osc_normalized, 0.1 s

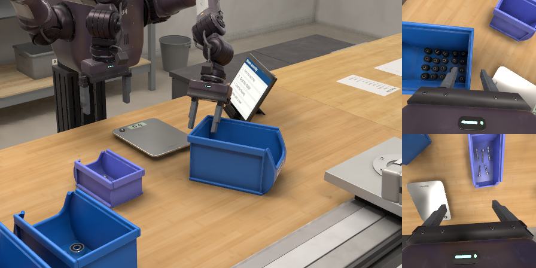R 538 -298 188, 0 0 -100, 0 -100 0, 110. L 677 -87 113, 23 -44 -87, -89 -45 0, 55. Camera 1703 -1041 747, -67 61 -42, 67 74 3

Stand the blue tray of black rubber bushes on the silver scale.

[0.000, 0.000, 0.000, 0.000, 0.000, 0.000, -1.00, 0.003, 0.000, -0.008, 0.000, 0.000, 0.000, 0.71]
